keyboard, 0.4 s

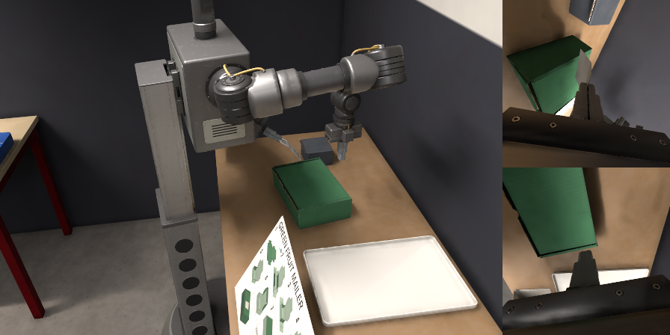R 261 817 1289, 0 100 -1, 96 0 27, 0. L 59 870 1522, 83 50 -23, 54 -82 17, 0. Base. Camera 1835, -3 55 84, 100 5 0

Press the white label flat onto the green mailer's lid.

L> d28 r11 s68 i5 q6 l2 x1
